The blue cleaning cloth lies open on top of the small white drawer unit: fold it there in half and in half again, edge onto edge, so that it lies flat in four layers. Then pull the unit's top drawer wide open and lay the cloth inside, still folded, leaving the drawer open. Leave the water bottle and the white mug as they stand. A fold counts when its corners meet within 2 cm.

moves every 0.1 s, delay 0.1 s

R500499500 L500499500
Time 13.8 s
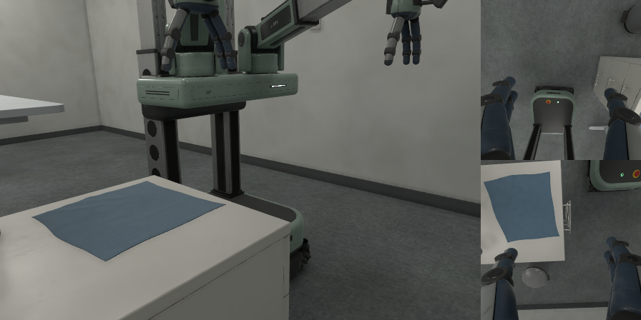C515 R483500418500600500569500573126t500425646i512574647m488574647e480446441 L597500460500600500431500427126t500575645i512426647m488426647e586444482

R500502500 L500502500
R500508501e500509500 L500508501e500510500
R501517501e500518501 L500518501e500518500
R501526501e500526501 L501526501e500526501
R501528500e500528500 L501528500e500529500
R500528500e500529500 L501529500e500529500
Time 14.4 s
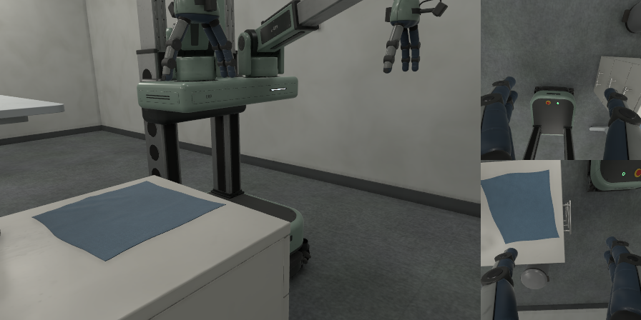C515 R483504418500600500569500573126t500425646i512574647m488574647e480451442 L597504460500600500431500427126t500575645i512426647m488426647e586450482

R500527500e500528500 L500527500e500528500
R500525501e500526500 L500526501e499527501
R500520501e500522500 L500520501e500522500
R500512501e500514500 L500512501e500514500
hold
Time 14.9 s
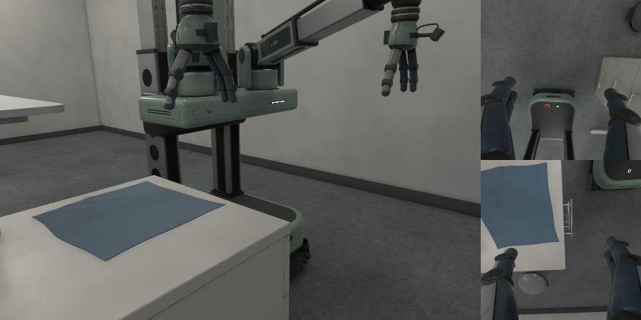C515 R483517418500600500569500573126t500425646i512574647m488574647e480463442 L597517460500600500431500427126t500575645i512426647m488426647e586462482

hold
hold
hold
R497501498500503500500t500503500i500497500m500497500 L491502497499504500500t500497500i500504500m500504500
R494503495500507500500t500512500i500488500m500488500 L479504493498508499500t500488500i500512500m500512500
R488506491500512500500 L463508488496513499500t500488500i500512500m500512500
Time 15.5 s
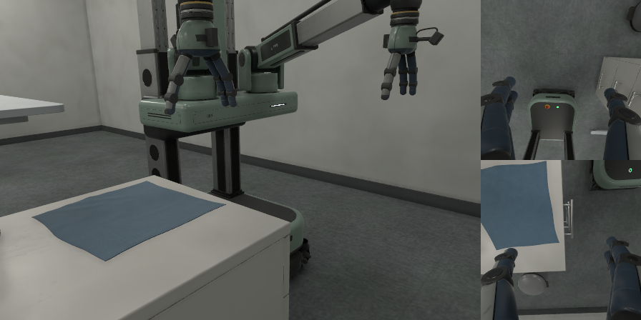C515 R483519418500600500569500572126t500425646i512574647m488574647e479465441 L597519460500600500431500428126t500575645i512426647m488426647e585463482

R485509488500515500500t500510499i500489499m500489499 L451510485494517498500t500490500i500511500m500511500
R482510486500518500500t500507499i500490499m500490499 L445512483493520498500t500493500i500511500m500511500
R482510486500518500500t500506500i500489500m500489500 L442512482493521498500t500494500i500511500m500511500
R482510486500519500500t500506500i500488500m500488500 L442512481494521498500t500494500i500511500m500511500
R482510486500519500500t500506500i500487500m500487500 L442511481494521498500t500494500i500511500m500511500
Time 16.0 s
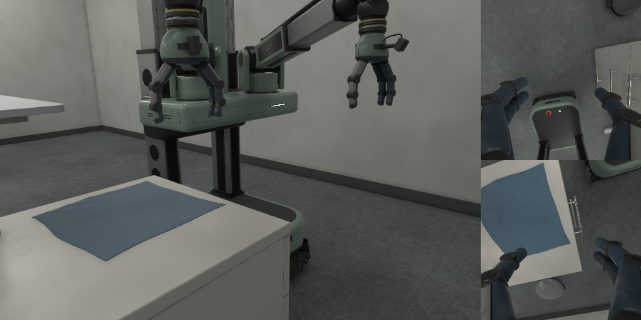C515 R477522413500600500582500557099t500440645i512557646m488557646e474468436 L578523454502600493416497445099t500560646i512443647m488443647e567468482

R482510486499519500500t500507500i500488500m500488500 L443512482493521499500t500493500i500511500m500511500
R482510486499518500500t500508500i500488500m500488500 L443512482493521499500t500492500i500511500m500511500
R483511486500518500500t500509500i500488500m500488500 L443512482493520499500t500491500i500512500m500512500
R482511486500518500500t500509500i500488500m500488500 L443512482493520498500t500491500i500511500m500511500
R482510486500519500500t500509500i500489500m500489500 L443512482493521498500t500491500i500505500m500505500
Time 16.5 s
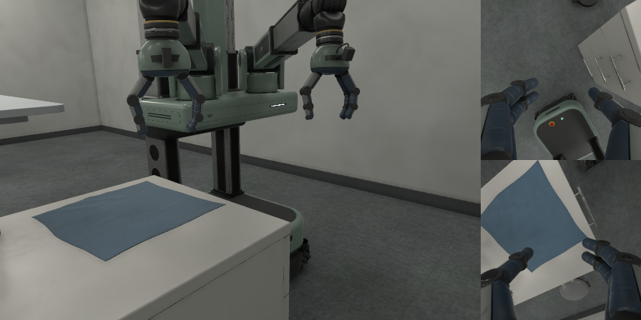C515 R468528406501600500596499529069t500451646i512537647m488537647e467472431 L550529445500598482403496478070t500549646i512461647m488461647e546473481

R482510486499519500500t500509500i500495500m500495500 L443512482493521498500t500492500i500504500m500504500
R482510486500519500500t500512500i500495500m500495500 L443512481493521499500t500489500
R482510487500518500500t500512500 L443511481493521499500t500498499i500505499m500505499
R482510486500518500500t500501500i500499500m500499500 L443512482494521499500t500490498i500511498m500511498
R482510486500518500500t500506499i500493499m500493499 L443512482494520498500t500496499i500503499m500503499
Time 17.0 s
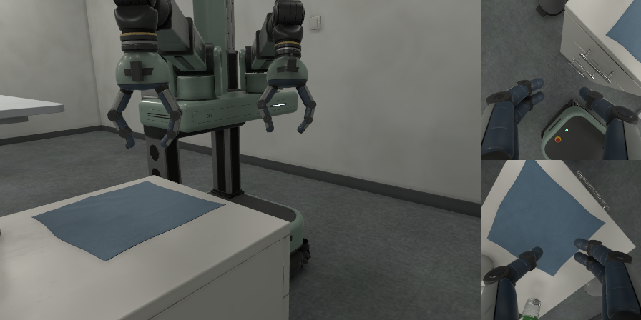C515 R460533400501600500600499500043t500466646i512527647m488527647e460476425 L524535437496596472401498510050t500536646i512469647m488469647e527479479

R483510486500519500500t500505500i500499500m500499500 L443513482494519498500t500488498i500506499m500506499
R482510486500519500500t500509499i500495499m500495499 L444514482494517499500t500500501i500495501m500495501
R481512485499519500500t500503500i500502500m500502500 L444517482495515499500i500495501m500495501
R479515484499518501500 L445518482495513499500
R476519482500518501500 L445518482495513499500
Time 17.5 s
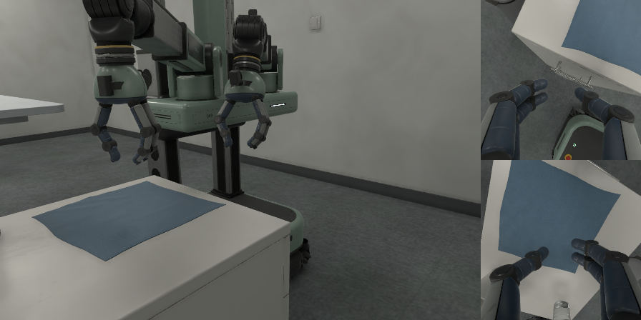C515 R452538393502600500596499472032t500474645i512523646m488523646e453480418 L499541429490594467407503537041t500530645i512472646m488472646e508486474

R474522479500518500500 L445519482496512500500
R472526477500519500500 L445518482496512500500
R471527477500518500500 L446519482496511500500
R475524480499515500500 L455515485497510499500
R480518485499512500500 L465512489497508499500
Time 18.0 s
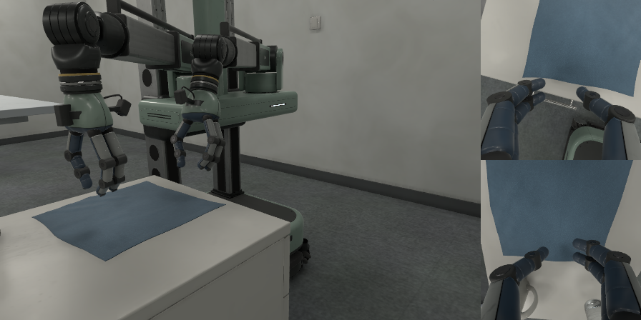C515 R440549384501600500584499446035t500473645i512525646m488525646e443489409 L474550421484592463416507554045t500532646i512469647m488469647e490494468

R489510492 L480506494
L491502498
hold
L500499500500500501500
R501499500
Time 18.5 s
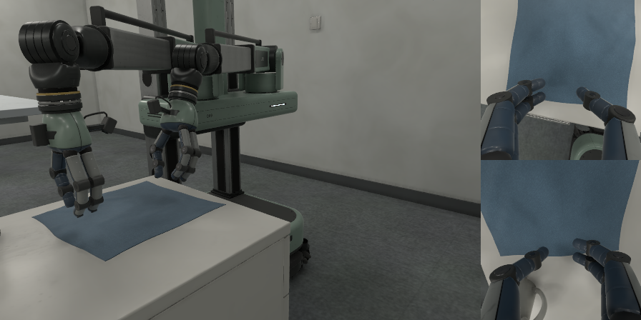C515 R434554380501600499578498438035t500473645i512525646m488525646e438493406 L464553418483591462420509559045t500532646i512469647m488469647e482497465

hold
hold
hold
R501498500 L501498501
R501497500 L502497501
hold
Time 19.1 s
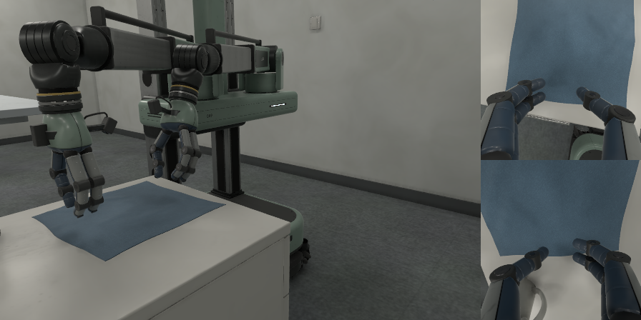C515 R434554380501600499578498438035t500473645i512525646m488525646e438493406 L464553418482591462420509559045t500532646i512469647m488469647e482497465

hold
R501498501
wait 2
R501508499 L501508500
R502517498 L501517499
R502522499 L501522499
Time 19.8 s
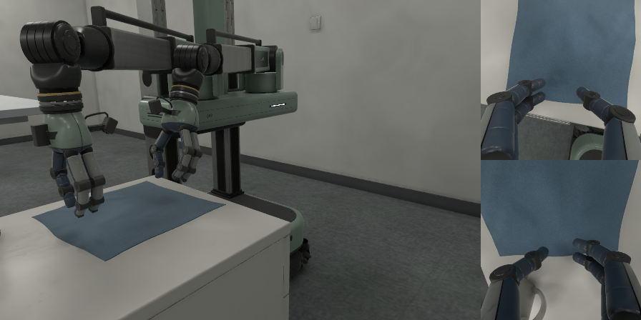C515 R435554380501600499578498438035t500473645i512525646m488525646e439493406 L465554418482591462420509559045t500532646i512469647m488469647e483497465

R502519500 L501519499
R501514501 L501514500
R500510500 L501510500
R500508500 L501509501
R500507500 L501508501
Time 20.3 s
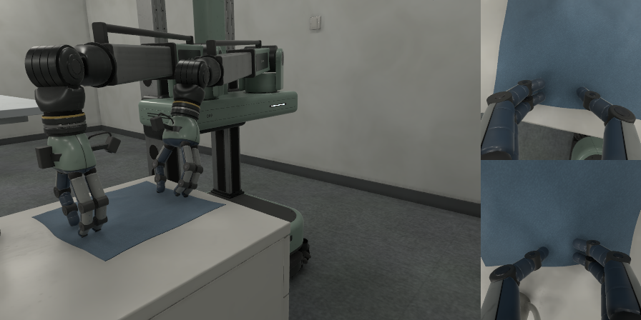C515 R435563380501600499578498438035t500473645i512525646m488525646e439500405 L465562418482591462420509559045t500532646i512469647m488469647e483504465

R501506500 L501507501
Rt500499501
hold
Rt500498501i500501501m500501501 Lt500502500
Lt500502501
R501505500 L501506500t500503501
R500503500t500498502 L501504500
R500502500t500499501m500501500 L501502500t500502501
R500501500t500507499i500494499m500494499 L501501500500500498500t500494499i500505499m500505499
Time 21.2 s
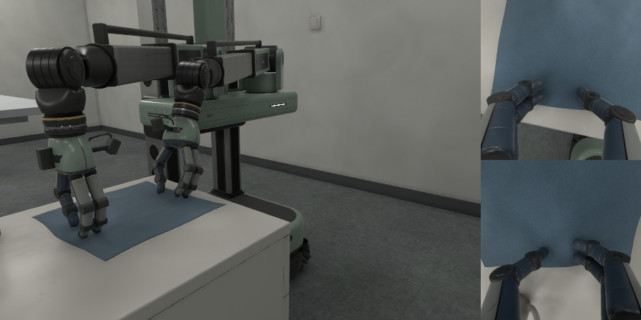C515 R435563380501600499578499438034t500474645i512525646m488525647e439501405 L465562418481591462420508559044t500531645i512469647m488469646e483505465

Rt500515495i500487496m500487496 Lt500486497i500511498m500511498
Rt500524491i500481494m500480494 L501501501499499498500t500477493i500518496m500518496
Rt500522491i500482494m500482494 Lt500476492i500519495m500519495
R501499501t500515494i500486496m500486496 L500500501499499498500t500481493i500517495m500517495
Rt500510497i500491498m500488497 L500499501498499498500t500493499i500509499m500509499
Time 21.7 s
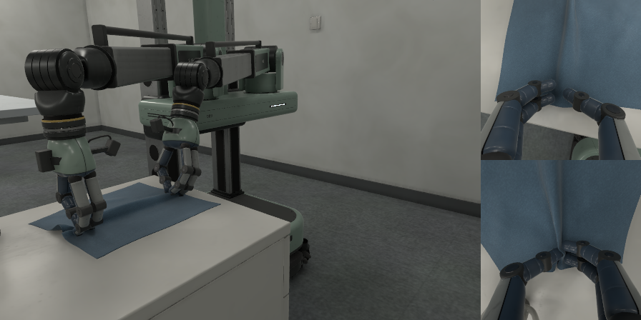C515 R435563380501600499578499438000t500495638i512508641m488509642e439501405 L465563418483591462419510558004t500508639i512487642m488487642e482505465

Rt500507498 L500499500498499498500t500503504i500501502m500501502
Rt500506499i500493499m500492498 L500499501498499498500t500510507i500495504m500495504
Rt500504499i500495499m500494498 Lt500510506i500494504m500494504
Rt500501501i500498500m500496499 Lt500506504
Rt500499502i500499501m500498500 Li500498501m500497502
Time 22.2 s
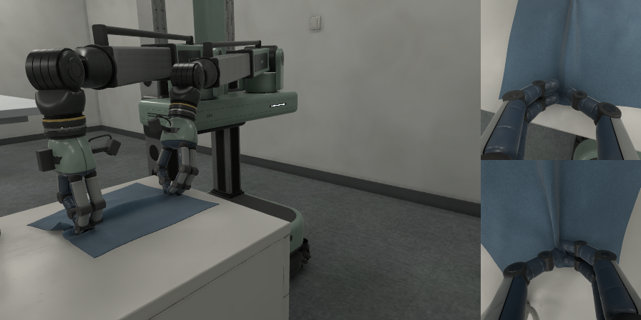C515 R435563380501600499578498438000t500495640i512507644m488508644e439501405 L465562418487590459419514557006t500513644i512488645m488490644e481505467

Rt500497503i500501501m500500501
Rt500496502i500502501
Rt500497502i500502501m500501501
Rt500497501
Ri500502501m500502501 Lt500501501m500497502
Rt500499501i500500501m500500501 L501500500t500502501i500499501
Rt500506497i500495498m500495498 L501497500t500505501i500496501m500494502
Rt500515493i500488495m500488495 L501494499t500510501i500490501m500489502
Rt500519489i500484492m500484492 L499493497498500501500t500513500i500487500m500486501
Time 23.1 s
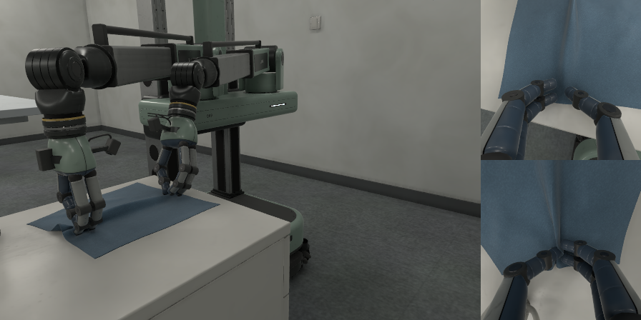C515 R435563380501600499578498438000t500493643i512507645m488507645e439501405 L465562418487590459419514557013t500516645i512485647m488486646e480505467

Rt500518490i500486493m500485493 L496495495496500503500t500511500m500489500
L492498492494499504500
L489499489492499505500
L487499487491499506500
L488499486491500506500m500499500
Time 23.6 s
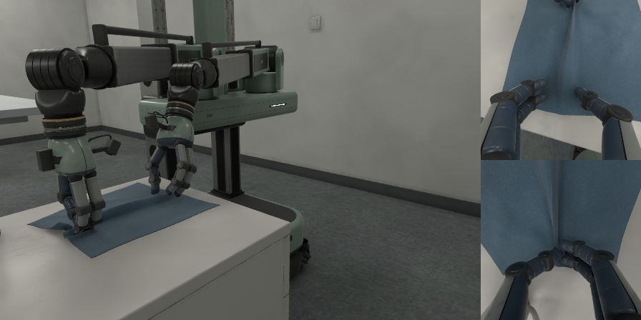C515 R435563380501600499578498438000t500494642i512505644m488506645e439501405 L462561415484587454418514555037t500528646i512473646m488474647e480505467

L489499488492500506500
L492500491493500504500
L495502495
L498505499
L500504500498499499500t500494498i500504499m500504499
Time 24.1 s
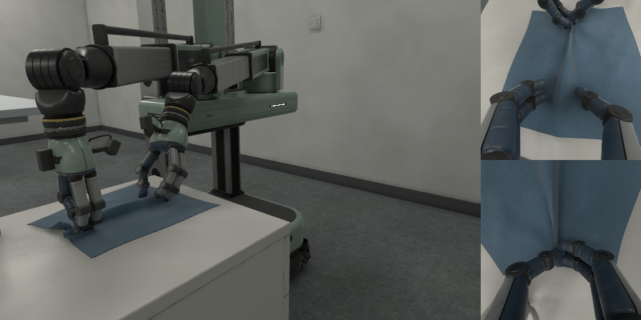C515 R435563380501600499578498438000t500494642i512505644m488506645e439501405 L457561410478580444417514554038t500528646i512473646m488473647e479509468

L500502501498498498500t500495500i500504500m500505500
L500500501497497497500i500504500
L500499501497497497500t500499500i500501500m500501500
L500500500497496497500t500491497i500508498m500508498
L500500500497496496500t500486495i500511497m500511497
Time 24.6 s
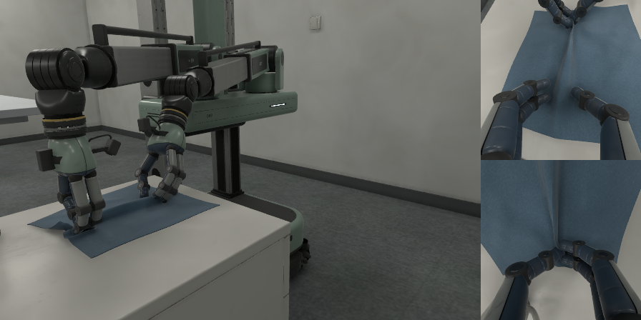C515 R435563380501600499578498438000t500494642i512505644m488506645e439501405 L457562410482579441416519550029t500523645i512477646m488477646e477511470

Lt500480492i500516495m500516495
Lt500481492i500516495m500515495
Lt500486494i500513495m500513495
Lt500493498i500508498m500508498
Lt500496501i500505500
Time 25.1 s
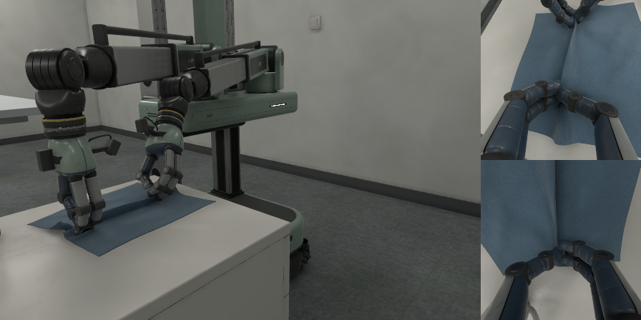C515 R435563380501600499578498438000t500494642i512505644m488506645e439501405 L457562410486578439415522547000t500502637i512495641m488493642e474512471

Li500504500
Lm500506498
Lt500499501i500502500m500504500
Lt500502502i500500501m500501501
Lt500504502i500499501m500500501
Lt500504502i500499501m500499501
Lt500504502i500498501m500498501
Lt500504503m500498502
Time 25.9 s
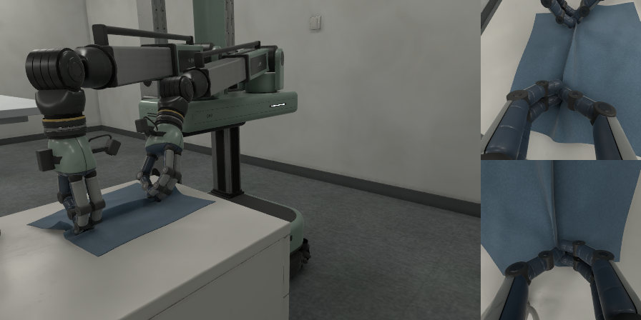C515 R435563380501600499578498438000t500494642i512505644m488506645e439501405 L457562410486578439415522547000t500506642i512493644m488494644e474512471

Lt500504502i500497501m500497501
Lt500507502i500494502m500493502
Lm500492502
Lm500492502
hold
Lm500496501
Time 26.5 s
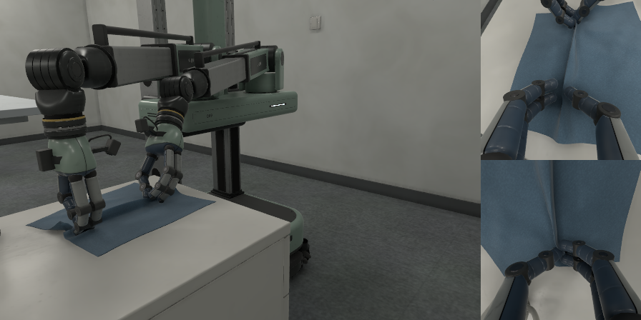C515 R435563380501600499578498438000t500494642i512505644m488506645e439501405 L457562410486578439415522547010t500514645i512487647m488486647e474511471

hold
Lm500499500
Lm500502500
Lm500503499
hold
Lm500503499
hold
Lm500501500
hold
hold
hold
hold
hold
hold
hold
hold
hold
hold
hold
Lm500501500
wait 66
Lm500500499
hold
hold
Lm500500501
hold
hold
hold
hold
hold
hold
Lm500499500
hold
hold
hold
hold
hold
hold
hold
hold
hold
hold
hold
hold
hold
hold
hold
hold
hold
hold
hold
hold
hold
hold
hold
L501497500t500512500i500488500m500486500
L501495500m500484500
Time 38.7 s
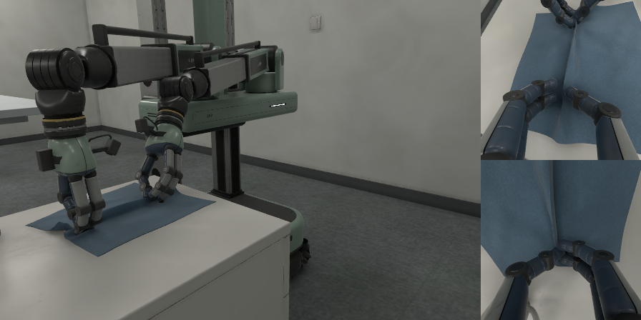C515 R435563380501600499578498438000t500494642i512505644m488506644e439501405 L457562410486578439415522547010t500514645i512487647m488487647e474512471

L501494500t500511500m500488500
L501494501m500496500
L502496504502500500500t500501500m500501500
L503497507504500500500
L505498511507501500500
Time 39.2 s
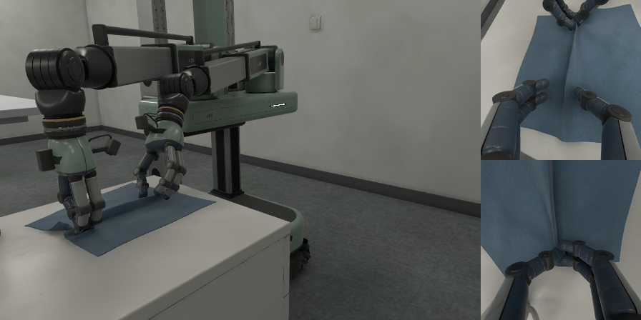C515 R435563380501600499578498438000t500494642i512505644m488506644e439501405 L457560410486578439415522547035t500526645i512475647m488473647e474510471

L507498514509501500500m500501500
L508499516510501500500
L509498517510501500500
L508498514509501500500
L506499511507501500500
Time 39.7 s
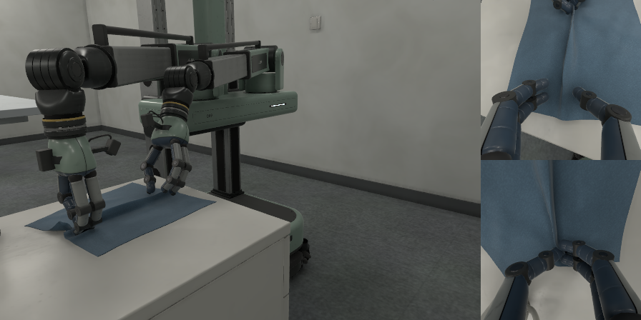C515 R435563380501600499578498438000t500494642i512505644m488506644e439501405 L460560416486585449415516551034t500526645i512475647m488475647e477506471

L503502506504500500500
L502506503
L501505501
Lt500495500i500505500m500505500
L500500501499499499500
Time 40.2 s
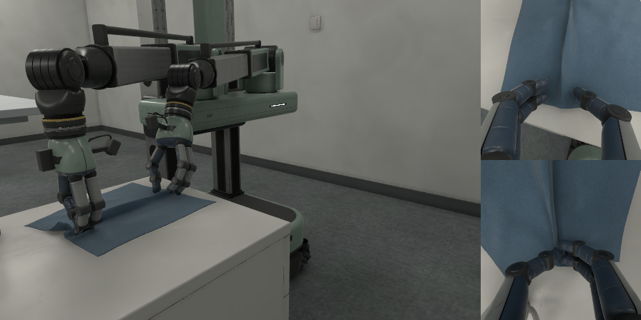C515 R435563380501600499578498438000t500494642i512505644m488506644e439501405 L462562419486588455416513552034t500526645i512475647m488475647e478506471

L500499501498498497500i500505500m500505500
L500499501497498496500t500496500i500505500m500505500
L500499500497497495500t500496500i500505500m500505500
Lt500496500i500505500m500505500
L500500500498498497500t500496500i500505500m500505500
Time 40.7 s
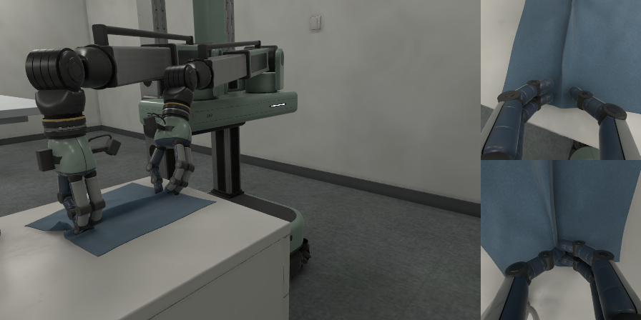C515 R435563380501600499578498438000t500494642i512505644m488506644e439501405 L462562419490587452415517550022t500520645i512481647m488481647e476506472

Lt500496500i500505500m500505500
Lt500496500i500505500m500505500
Lt500496500i500505500m500505500
Lt500496501i500505500m500505500
Lt500496501i500506500m500505500
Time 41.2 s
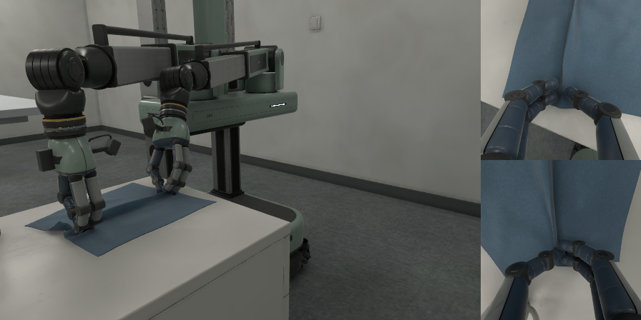C515 R435563380501600499578498438000t500494642i512505644m488506644e439501405 L462562419494587450415521548008t500514645i512489647m488489647e474507473

L500499501t500495500i500506500m500506500
Lt500494500i500506500m500506500
Lt500494499i500506499m500507499
Lt500495500m500508499
L500500500t500494500
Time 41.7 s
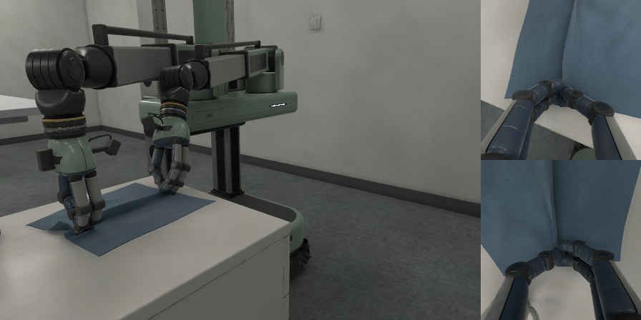C515 R435563380501600499578498438000t500494642i512505644m488506644e439501405 L462562419494587450415521548000t500508646i512496647m488492648e474507473

Lt500493497i500506498m500508497
Lt500483491i500514494m500516492
Lt500474484i500521489m500524487
Lt500474484i500520489m500524487
Lt500475484
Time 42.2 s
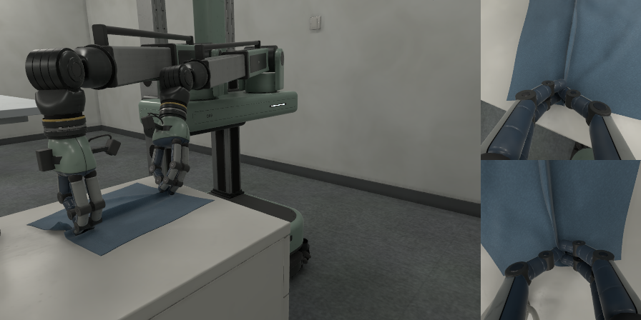C515 R435563380501600499578498438000t500494642i512505644m488506644e439501405 L462562419494587450415521548000t500504646i512500646m488494648e474506473

hold
hold
Lt500478486
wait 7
R500496500 L502497501503503505500
R500493500 L503494501506505508500
R501490500 L504491500506506509500
R501490500 L503489500505504507500t500483490i500514493m500517491
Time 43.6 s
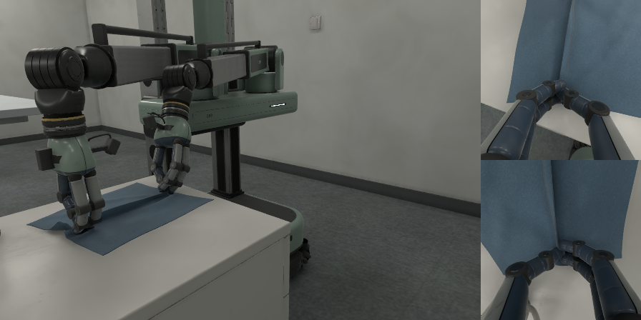C515 R435563380501600499578498438000t500494642i512505644m488506645e439500405 L462561420489588453415516551000t500501644i512501646m488496647e477506472

R501491500 L502490500503503505500t500489494i500509495m500513494
R500492500 L501491500503502504500t500491495i500508496m500511495
R500493500
L501496500501501502500
hold
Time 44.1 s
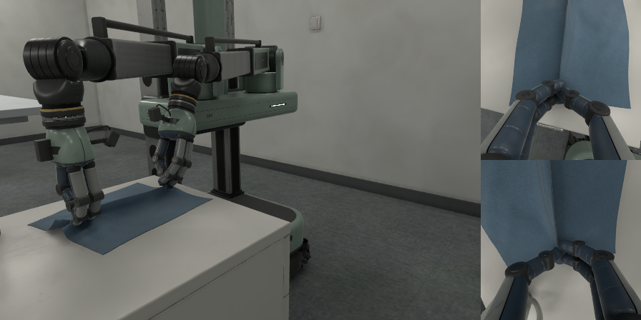C515 R435559380501600499578498438000t500494642i512505644m488506645e439497405 L462558419480589459417507555000t500502645i512500646m488496648e482502469

hold
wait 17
Lt500492496i500507496m500509495
Lt500502499i500497499m500499498
Lt500515501i500488500m500487499
Lt500519500i500481500m500482499
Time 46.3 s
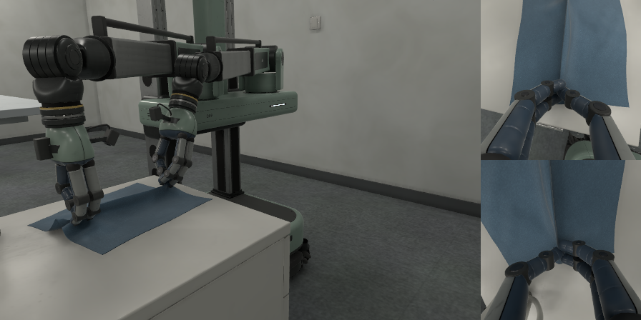C515 R435559380501600499578498438000t500494642i512505644m488506645e439497405 L462557419479589459417506556000t500504645i512498646m488496647e482502468

Lt500518501
Li500487500
hold
Li500496500
L500501501500499499500i500498501
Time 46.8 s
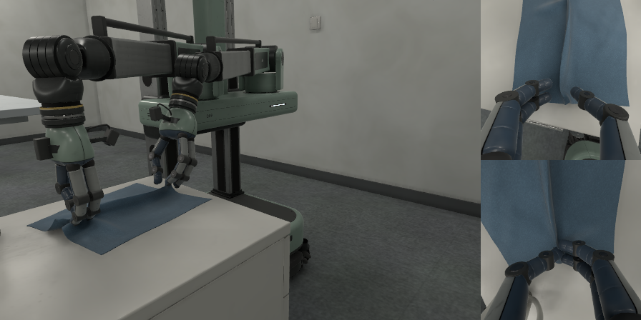C515 R435559380501600499578498438000t500494642i512505644m488506645e439497405 L462557419479589459417506556026t500523645i512480646m488479646e482502468

L500505501499498497500
L499509501498497495500
L499510501498496494500
L499509501498496495500
hold
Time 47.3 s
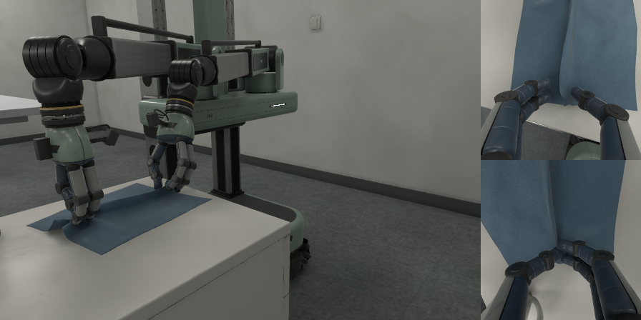C515 R435559380501600499578498438000t500494642i512505644m488506645e439497405 L462560420486589457415511552028t500523645i512478647m488478646e479504470

hold
L501499501
hold
Lt500495500i500506500m500504500
hold
Li500506500m500504500
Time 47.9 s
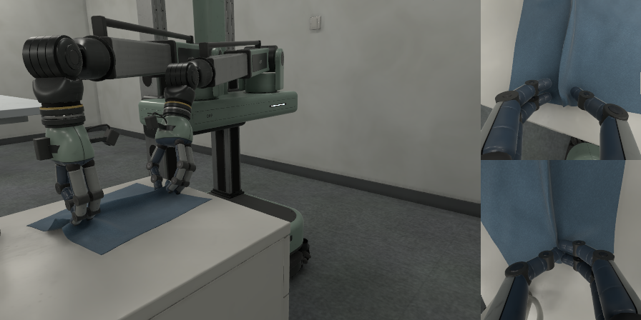C515 R435559380501600499578498438000t500494642i512505644m488506645e439497405 L462562420488589456415513551024t500521645i512480647m488480646e478505470

Lt500495500i500506500m500505500
Lt500495500i500506500
Lt500495500i500506499m500505500
Lt500495500i500506499m500505500
Lt500495500i500506500m500505500
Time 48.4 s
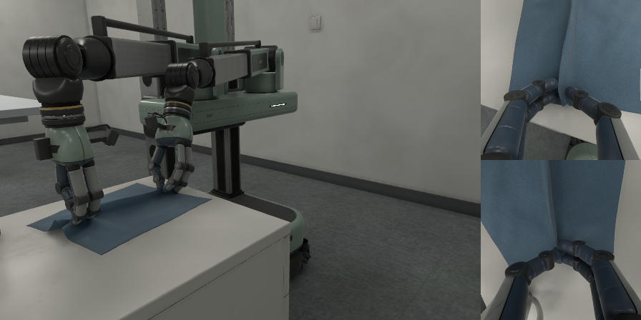C515 R435559380501600499578498438000t500494642i512505644m488506645e439497405 L462562420488589456415513551010t500514645i512488647m488486646e478505470

Lt500495500m500505500
Lt500495500i500505500m500505500
Lt500495500i500505500m500505500
Lt500495500i500506500m500505500
Lt500495500i500506500m500505500
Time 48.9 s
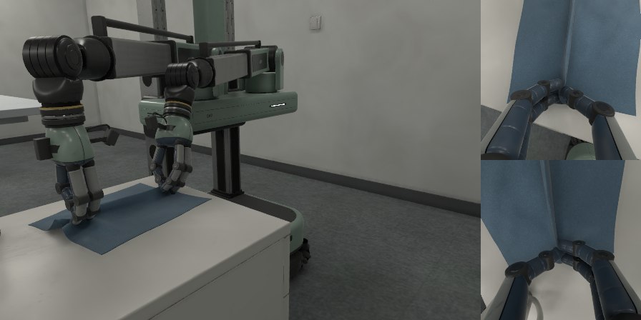C515 R435559380501600499578498438000t500494642i512505644m488506645e439497405 L462562420488589456415513551000t500508646i512494647m488492647e478505470

Lt500494499m500506499
Lt500498499m500507499
Lt500492497i500508497m500506498
Lt500485493i500513494m500511495
Lt500483492i500513493m500511494
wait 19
R501493500499500499500 L502493500499500499500
R502486500498501497500 L503485499498501498500
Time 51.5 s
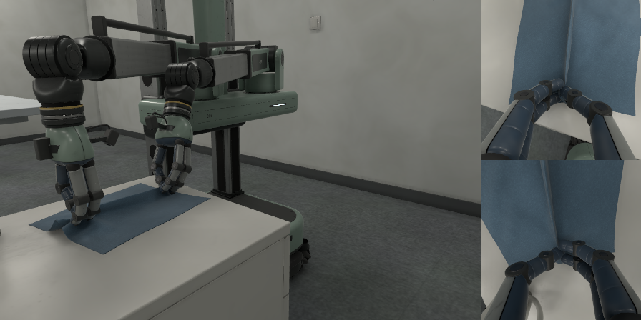C515 R435559380501600499578498438000t500494642i512505644m488506645e439497405 L462561420488589456415513551000t500507647i512496648m488494647e478505470

R504476498495501495500 L508474496496503496500
R508470495493502492500 L513468492494504494500i500514494m500511495
R514467491492502490500 L520464487493505492500t500484492m500512495
R519468487491502489500 L524465484492505491500t500483491i500515493
R524471484491502489500 L529467480492505491500m500513494
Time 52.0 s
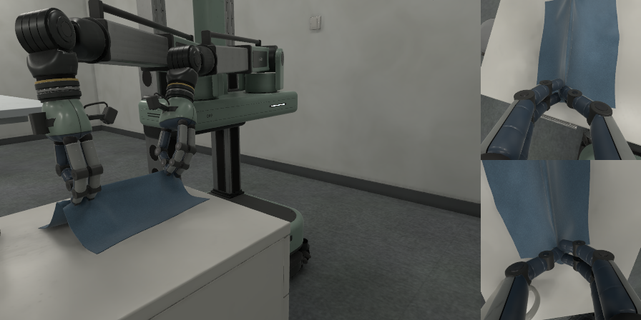C515 R437549378510599491576487437000t500494642i512505644m488507645e437490408 L466551417492587451418522553000t500507647i512496648m488494647e479498471

R527472482490502489500 L533470478492505491500t500482491
R530475480490502488500 L537473475492506490500
R532477478489502488500 L539475474491506490500t500481490i500516492m500514493
R533480478489502487500 L539478473491506490500
R533483478489502487500 L540481473491506490500i500517492
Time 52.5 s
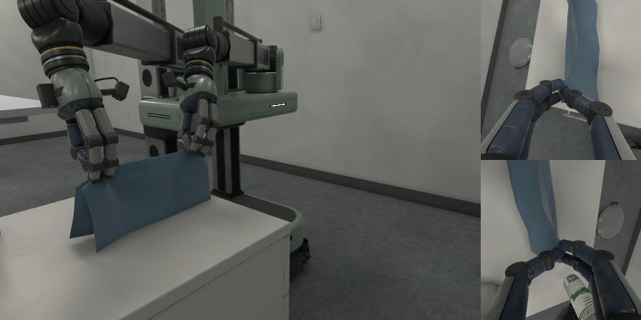C515 R451537368527593475570463438000t500494642i512506644m488507645e439483408 L482538405499580440429542556000t500507647i512496648m488494647e487490467

R532488479489502487500 L539487473490506490500t500480490m500515493
R530493480489503487500 L537492475490506490500t500480489i500517491
R525497484491502489500 L531497480492505491500t500478488i500518490m500516492
R518498488493502492500 L523498485494504493500t500476486i500520489m500518491
R510498493495501495500 L514499492
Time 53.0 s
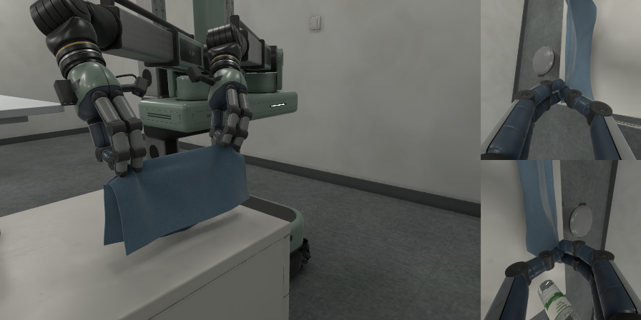C515 R464533359542582460559442444000t500495642i512505644m488507645e442485408 L497533394505571430441559555000t500507646i512497648m488494647e498490462

L507499497498501498500t500475486i500520489m500519490
R501499500 Lt500475485i500521488
L500499501
Lt500474485m500520490
Lt500474484i500522488m500520489
